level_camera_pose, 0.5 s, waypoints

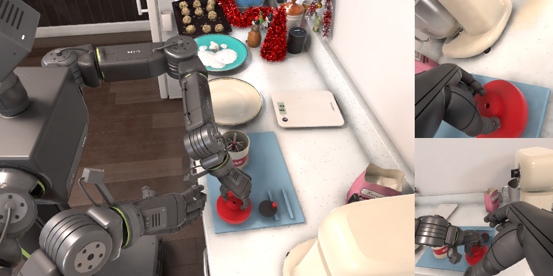R -61 500 295, 6 65 76, 100 -4 -4, 81, tips 13 -10 103, 18 89 104, 3 90 105, -11 90 102, -24 88 86. L 72 732 399, 0 100 0, -88 0 47, 20, tips 12 -17 104, 14 -62 105, 5 -36 56, -8 -33 51, -17 -33 46. Base. Camera 784, 0 77 64, 100 0 0
R485625324506565576600496496081t500500500i500500500m500500500r500500500l500500500 L518683350500600500412500547020t500500500i500500500m500500500r500500500l500500500 B500500500

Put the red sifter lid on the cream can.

L519665362500600500401500489005t502479494i502520495m500499497r500500497l500500498
